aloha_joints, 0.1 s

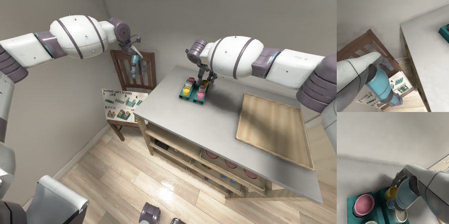R joints 117 10 -101 73 -123 92 -68, 876 35 904, 0 -1 -100, 69 -72 0, 39, tips 21 28 154, 30 87 155, 6 86 154. L joints 111 66 -84 89 82 -76 34, 743 461 943, -39 -12 -91, -90 -14 41, 96, tips 22 -2 153, 30 -116 155, 6 -121 154. Torso joints 428. Base. Head 22 52. Camera 209 28 1374, 57 23 -79, 38 -93 0
[1.929, 1.150, -1.471, 1.557, 1.438, -1.330, 0.598, 0.81, 0.022, -0.002, 0.153, 0.030, -0.116, 0.155, 0.006, -0.121, 0.154, 2.037, 0.183, -1.765, 1.282, -2.143, 1.613, -1.194, 0.32, 0.021, 0.028, 0.154, 0.030, 0.087, 0.155, 0.006, 0.086, 0.154, 0.428, 0.000, 0.000, 0.000, 0.385, 0.909]

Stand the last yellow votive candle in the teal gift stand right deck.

[1.922, 1.139, -1.499, 1.474, 1.450, -1.314, 0.543, 0.66, 0.022, -0.012, 0.153, 0.030, -0.106, 0.155, 0.006, -0.111, 0.154, 2.078, 0.192, -1.744, 1.300, -2.114, 1.646, -1.214, 0.31, 0.020, 0.029, 0.153, 0.030, 0.086, 0.155, 0.006, 0.085, 0.154, 0.429, 0.000, 0.000, 0.000, 0.383, 0.907]
